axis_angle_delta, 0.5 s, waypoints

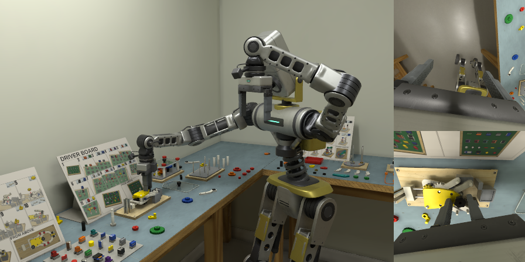R 548 -335 82, 0 0 -100, -71 -70 0, 33. L 402 236 463, 0 0 -100, 0 -100 0, 110. Base. Camera 1120 1125 629, -49 -85 -19, -87 50 -2

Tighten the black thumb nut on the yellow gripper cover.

right position: -0.1 -0.2 0.0; rotation: 0.00 0.00 1.00 60.8
left position: 0.0 0.0 0.0
base: 0.0 0.0 0.0
